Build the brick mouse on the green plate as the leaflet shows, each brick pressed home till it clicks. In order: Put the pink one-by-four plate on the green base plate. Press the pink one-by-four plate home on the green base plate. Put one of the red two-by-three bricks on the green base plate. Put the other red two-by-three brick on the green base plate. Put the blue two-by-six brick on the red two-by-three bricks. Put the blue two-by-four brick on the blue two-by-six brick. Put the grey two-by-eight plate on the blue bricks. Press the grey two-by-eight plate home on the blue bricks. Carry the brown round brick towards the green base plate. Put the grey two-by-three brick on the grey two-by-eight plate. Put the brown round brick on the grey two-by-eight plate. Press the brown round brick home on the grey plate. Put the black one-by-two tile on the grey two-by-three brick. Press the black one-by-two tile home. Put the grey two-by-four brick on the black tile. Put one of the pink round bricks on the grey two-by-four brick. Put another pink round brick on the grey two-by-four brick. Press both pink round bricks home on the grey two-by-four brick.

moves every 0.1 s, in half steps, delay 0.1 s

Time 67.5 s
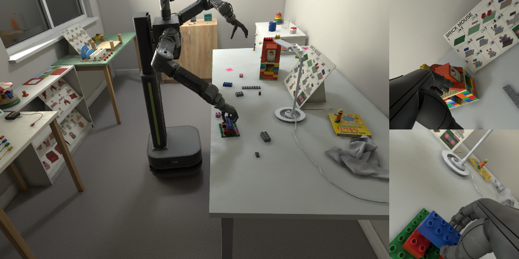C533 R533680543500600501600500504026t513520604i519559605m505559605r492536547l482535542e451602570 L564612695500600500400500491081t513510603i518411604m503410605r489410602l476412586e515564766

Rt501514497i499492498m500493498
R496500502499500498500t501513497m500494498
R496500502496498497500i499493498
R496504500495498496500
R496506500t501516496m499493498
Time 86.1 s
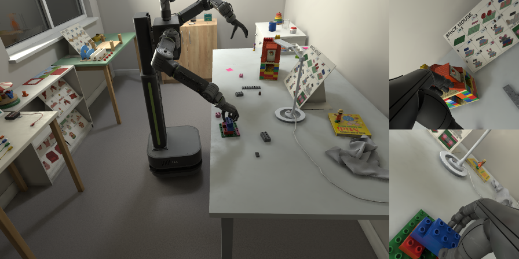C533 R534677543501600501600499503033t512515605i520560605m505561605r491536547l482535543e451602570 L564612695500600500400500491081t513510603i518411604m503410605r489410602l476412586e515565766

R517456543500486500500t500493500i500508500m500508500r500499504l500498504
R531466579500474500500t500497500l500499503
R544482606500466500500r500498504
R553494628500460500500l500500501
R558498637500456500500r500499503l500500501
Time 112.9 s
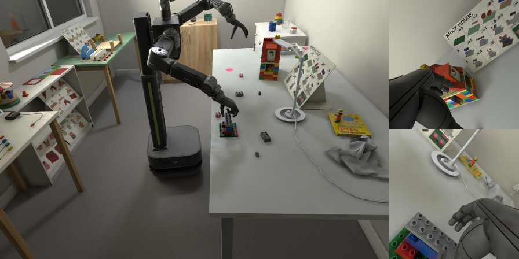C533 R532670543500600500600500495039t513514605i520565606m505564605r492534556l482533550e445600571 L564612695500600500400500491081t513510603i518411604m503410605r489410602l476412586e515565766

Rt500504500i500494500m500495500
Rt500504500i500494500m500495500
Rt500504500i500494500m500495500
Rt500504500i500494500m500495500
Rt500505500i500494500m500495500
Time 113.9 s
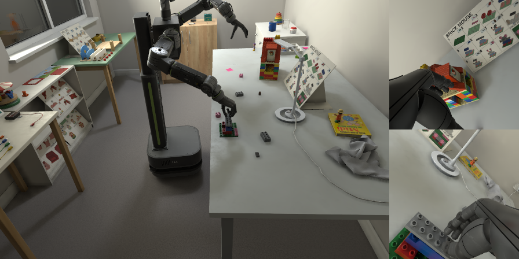C533 R532670543500600500600500495006t512528605i520544606m505548605r492534556l482533550e445600571 L564612695500600500400500491081t513510603i518411604m503410605r489410602l476412586e515565766

Rt500506500m500495500
Rt500506500m500496500
Rt500506500
R496496502t500505498i499498499m500498498
R496494502t502517493i497492497m500492496r500500498l500500498
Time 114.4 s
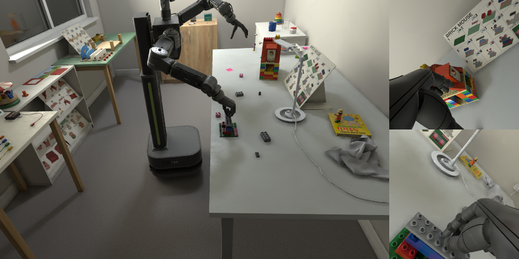C533 R532670543500600500600500495000t512535605i520542605m505543605r492534556l482533550e445600571 L564612695500600500400500491081t513510603i518411604m503410605r489410602l476412586e515565766

Rt504528485i495486494m499486492
Rt505534478i495482491m498483489r500500497l501500498
Rt505532479i494483491l501500498
R498500501t505528481i494485492m498485490r500500498
R498504501t505528481i495485491r500500498l500500498
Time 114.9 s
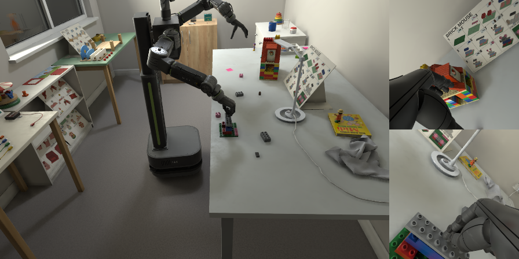C533 R532670543500600500600500495000t513541602i520539604m505540604r492534552l483533547e445600571 L564612695500600500400500491081t513510603i518411604m503410605r489410602l476412586e515565766

R496508502t505526483i495486492m499486491r500500498l500500498
R496508502i495487493r500500498
R498506501t505528481i495486492m498485490r500500498l500501498
R499504503r500500498
Rr500501498
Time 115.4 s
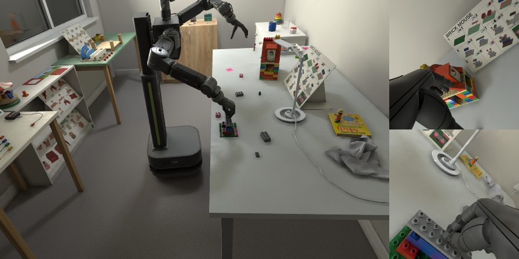C533 R532671543500600500600500495000t513541602i520538604m505539604r492534549l482533544e446600571 L564612695500600500400500491081t513510603i518411604m503410605r489410602l476412586e515565766

Rl500501499
Rr500501499
Rr500501499
hold
Rr500501499l500501500
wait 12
R498502501
R496508502
R496512502
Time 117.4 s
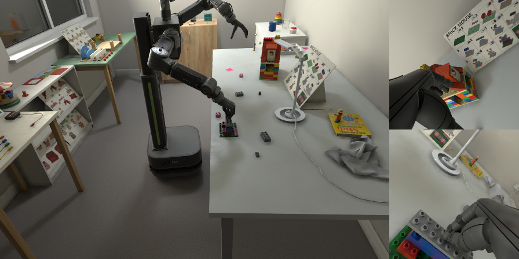C533 R532672543500600500600500495000t513541602i520538604m505540604r492536547l482535543e446600571 L564612695500600500400500491081t513510603i518411604m503410605r489410602l476412586e515565766

R498514501
R498516501t504525484i495487493m498487491
R496518502t503520489i496489495m499489494
R498520501t502515492i497492496m499492495r500500501l500499501
Rt502510495i498494497m500494497r500500502
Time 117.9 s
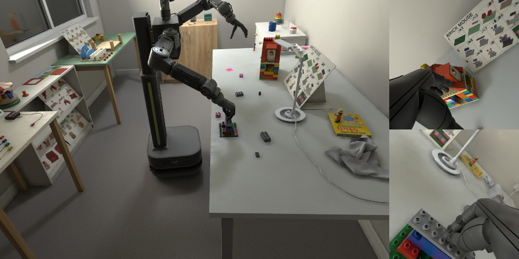C533 R532674543501600499600499495000t512541602i519539604m505539604r492536547l482535543e447601571 L563611696500600500400500491081t513510603i518411604m503410605r489410602l476412586e515565765

R497518499t501505498i499496498m500497499r500499502l501499502
Rt501502500i500497499m500498500r500499503l501499502
Rl501499502
R498516501r500499502l500499502
R498508501r500500502
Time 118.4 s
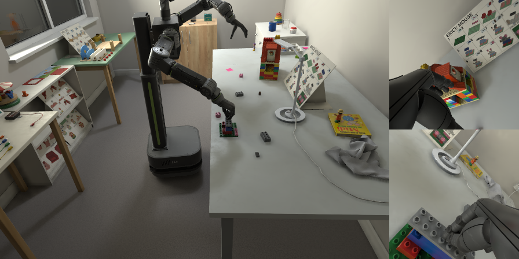C533 R532674543501600499600499495000t513540603i520539604m505539604r492535551l482534546e447601571 L563611696500600500400500491081t513510603i518411604m503410605r489410602l476412586e515565765

R497498499l500500501
R497488499
R498478501
R497476504t500499501i499500500m500502500
Ri499501500r500499501l500500501
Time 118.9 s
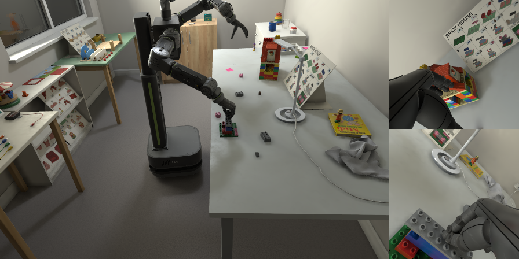C533 R532672542500600500600500495000t513539603i520539605m506539605r492535552l482533547e446600571 L564612695500600500400500491081t513510603i518411604m503410605r489410602l476412586e515565765

Rm500501500r500499502l500500502
Rt500501500m500499500
hold
Rt500499500
Rm500500499
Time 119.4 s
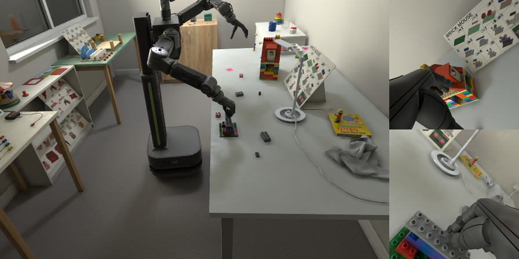C533 R532671543500600500600500495000t513539604i520540605m505541605r492534554l482533549e445600571 L564612695500600500400500491081t513510603i518411604m503410605r489410602l476412586e515565766

hold
R498498501t501503499i499499500m500498499
Rt501507497i499497499m499496498r500500499l500500499
Rt501507497i499496498
Rt501507497m500495498r500501498l500500498
Rt502512495i498493497m500493496
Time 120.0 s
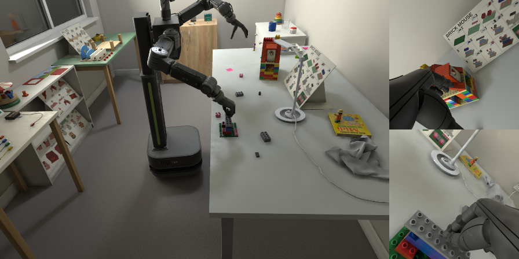C533 R532671542500600500600500495000t512541603i520540605m504541605r492534553l482533548e446600571 L564612695500600500400500491081t513510603i518411604m503410605r489410602l476412586e515565766

Rt502516492i497492496m499491494r500500498l500500498
Rt502514494i497493497m499492496r500500498
Rt501511495i497495498m498494497
hold
Rt501508496i498495498m499495497
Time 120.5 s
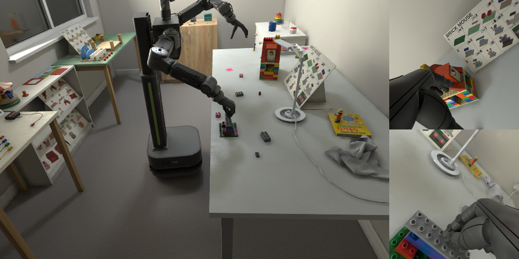C533 R532671542500600500600500495000t513541603i520540605m505541605r492534551l482533546e446600571 L564612695500600500400500491081t513510603i518411604m503410605r489410602l476412586e515565766

Rt502513494i498493497m500493496
Rt502515493i497492496m500492495
hold
Rt502516492i497492496m499491495l500501499
Rt504519489i498489495m500490494r499501499
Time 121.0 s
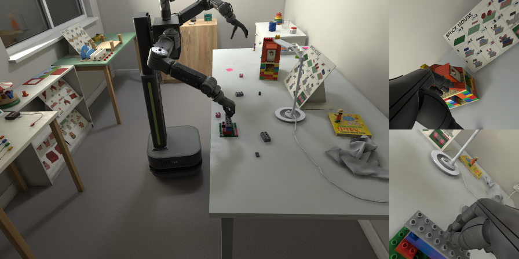C533 R532671542500600500600500495000t512542603i518540605m504540604r492534551l482533546e446600571 L564612695500600500400500491081t513510603i518411604m503410605r489410602l476412586e515565766

Rt503518490i498490495
Rt503516492i499491496m498491495
Rt506525485i499486493m499487492r500500499
Rt505524486i498487494l500500499
Rt502515493i498493497m498492496
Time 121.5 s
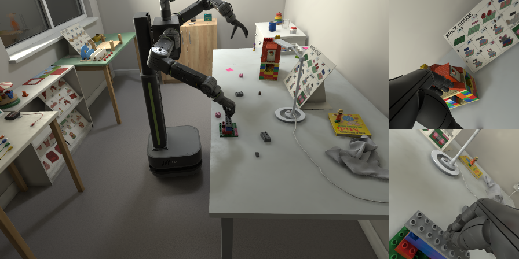C533 R532671542500600500600500495000t513542603i519539604m506540605r491535549l482534545e446600571 L564612695500600500400500491081t513510603i518411604m503410605r489410602l476412586e515565766

Rt501510495i498495498m499494497l501500500
Rt501506497i499497498m499496497r500500501l501500501
Rt501509496i498495498m500495497
Rt502515493i497492497m499493496
Rt503517491i497492496m499491495
Rt503517491i497491496
Rt505522487i497488494m501489493r500500499l500500499
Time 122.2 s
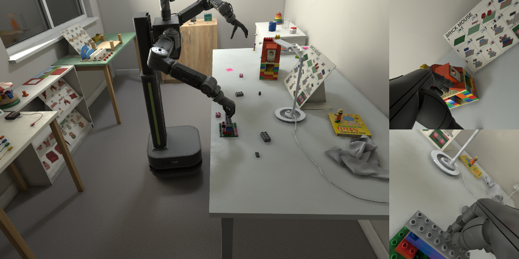C533 R532671542500600500600500495000t512543602i519539605m504540604r491535550l482534545e446600571 L564612695500600500400500491081t513510603i518411604m503410605r489410602l476412586e515565766

Rt503518490i498489495m499490494
Rt504518490i499490495m499491494
Rt504518490m500491494
Rt503519490m500490494
Rt502513493i497495497m500493496
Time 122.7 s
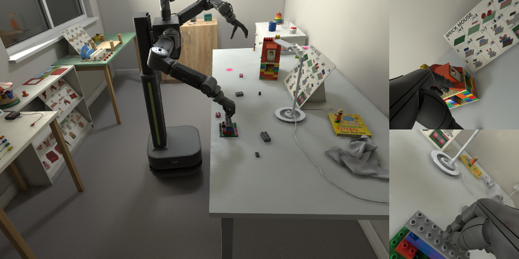C533 R532671542500600500600500495000t513544602i521538604m504539603r491535549l482534544e446600571 L564612695500600500400500491081t513510603i518411604m503410605r489410602l476412586e515565766

Rt501508495i497496498m500497498
Rt501500500i498499500m500502502r500500501l500500501
Rt504523483i494487493m499491494r500500499l500500501
R496496502t505524483i494485492r500501499l500500499
R496488502t504518489i495488494m500495497r500501498
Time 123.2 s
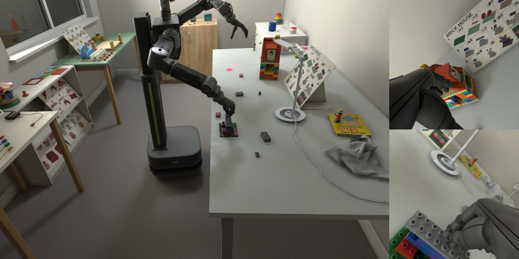C533 R532671542500600500600500495000t513548600i520538604m504533600r491535549l482534545e445600571 L564612695500600500400500491081t513510603i518411604m503410605r489410602l476412586e515565766

R499480507t504517489i496489494m499495497
R515482528t504515491i496490495m500496498
R531490554t503513492i496491495m500497498
R550498584t503511494i497492496m500498499
R564500606t503511493r500500501
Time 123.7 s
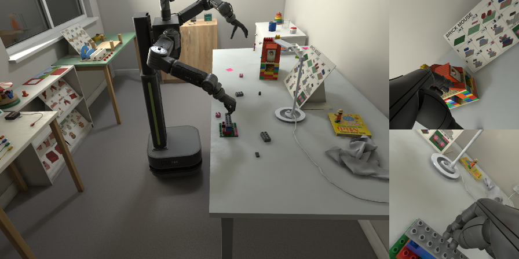C533 R534668546500600500600500495000t513549599i520538604m504533600r492536548l482534544e446599571 L564611695500600500400500491081t513510603i518411604m503410605r489410602l476412586e515565766

R574502619t503513492i496492496m500497498
R579504625
R580508627
R580510627t501498501i498499499m501504502l500500501
R580512627r500499501
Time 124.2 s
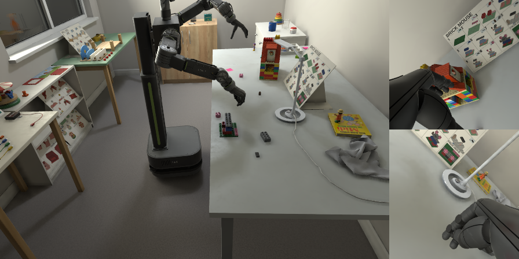C533 R552670574499600499600501495000t513549599i520538604m504533601r492536549l482534544e462599570 L564612695500600500400500491081t513510603i518411604m503410605r489410602l476412586e515565766

R580514627t503515490i495490495m499495496
R580514627t504519486i495487493m499493495r500500499e607514522
R580514627t503519487i495488494m499494496l500500499e613512532
R579512625i495489494e616512542
R578516624t504518487i495488493m499494496r500501499l500501499
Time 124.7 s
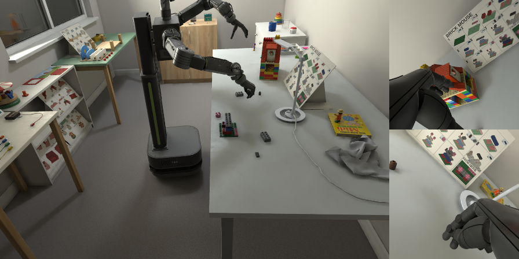C533 R569673599500600500600500495000t513551598i520537603m504532599r492535549l482534544e480602574 L564611695500600500400500491081t513510603i518411604m503410605r489410602l476412586e515564766

R579516625501502497500t504517488i495488493
R579516625
R573514618t504517488r500500499
R564512606
R552508588i496489494
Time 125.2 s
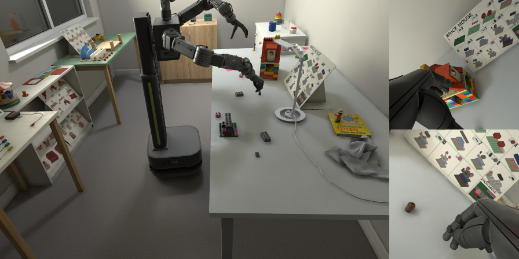C533 R587677626500600500600500494000t513551598i519536603m504532599r492536548l481535543e505606588 L564612695500600500400500491081t513510603i518411604m503410605r489410602l476412586e515565765

R538506566t504516489m499495497
R521502539t504515489i496489494m500496497e531504536
R508500519t503513491i496490494m500497498
Ri496489494
Rt504517488i496488494m499495497
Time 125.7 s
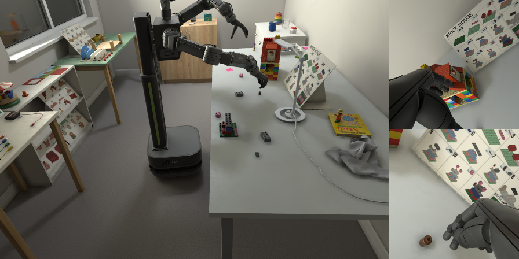C533 R595679640500600500600500494000t513552598i519536603m504531599r492536547l481535543e514608598 L564611695500600500400500491081t513510603i518411604m503410605r489410602l476412586e515564765

R498498501i496489494m499495496
Rt504514490i496489494m499496497
Rt503507496i497492496m500499500r500500501
Rt503510493i497491495m500498499
R497498499t503508495i497492496m500499500
Rt500492504i499501500m501506504r500499502l501499502
Rt504511492i497489494m500497497r500499501l501499501
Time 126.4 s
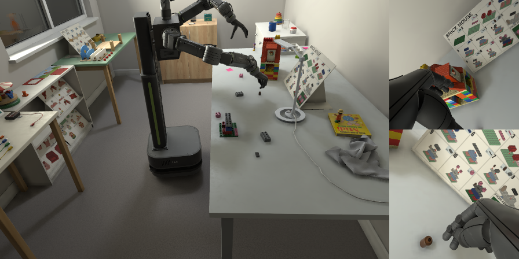C533 R595679640501600500600499494000t512553597i518537603m504531599r492536548l481535543e514608598 L564612695500600500400500491081t513510603i518411604m503410605r489410602l476412586e515564765

Rt504511493m500497498
Rt504513491m499496497r500500499
Rt505515489i496488493m499495497r500501499l500500499
Rt504513491i497491495m500497498
Rt502499501i501505502m499494491
Rt498471510i500527506m500496480r500500501l500500501
Rt497453510i495544503m501501469r500498503l501499502
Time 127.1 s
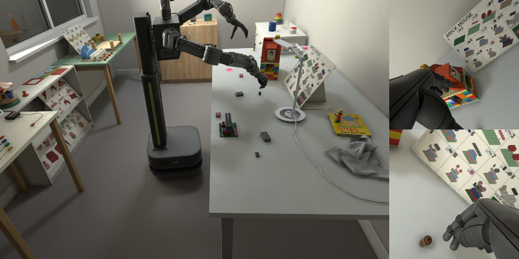C533 R595679640501600500600499494000t512553597i520540604m504529595r492536548l482534544e514608598 L564612695500600500400500491081t513510603i518411604m503410605r489410602l476412586e515564765

Rt497443507i495542500m501507472r500498506l500499504
Rt498453501i496526497m501509483
Rt502473496i497513496m501506495r500500504
Rl500500503
Rm500501500
